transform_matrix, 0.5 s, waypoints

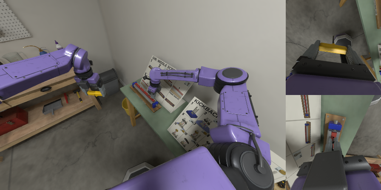R 542 -264 115, 0 0 -100, -61 79 0, 8. L 547 93 287, 0 1 -100, -43 -90 -1, 83. Base. Camera 123 -27 690, 61 -22 -76, -35 -94 0
right matrix: -0.795 -0.607 0.003 0.542 -0.607 0.795 0.004 -0.264 -0.005 0.001 -1.000 0.115; gripper: 0.008
left matrix: 0.905 -0.426 0.003 0.547 -0.426 -0.905 0.010 0.093 -0.002 -0.010 -1.000 0.287; gripper: 0.083
base: 0.000 0.000 0.000

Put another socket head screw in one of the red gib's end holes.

right matrix: -0.795 -0.606 0.003 0.542 -0.606 0.795 0.004 -0.264 -0.005 0.001 -1.000 0.106; gripper: 0.000
left matrix: 0.905 -0.426 0.003 0.547 -0.426 -0.905 0.010 0.093 -0.001 -0.010 -1.000 0.287; gripper: 0.073
